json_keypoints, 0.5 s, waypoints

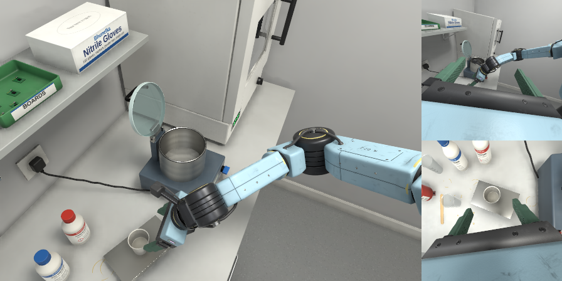R 536 -140 1025, 55 10 -83, 19 -98 1, 88. L 399 98 1331, 19 -98 -7, -98 -18 -4, 110. Camera 337 116 1698, 21 -65 -73, -92 -39 8
{"right": {"points": [470.2, -151.9, 1124.7, 526.1, -86.9, 1024.9, 546.3, -192.7, 1025.5]}, "left": {"points": [376.7, 215.8, 1339.3, 335.3, 86.2, 1328.4, 463.0, 110.2, 1333.3]}}

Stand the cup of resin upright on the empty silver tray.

{"done": true}
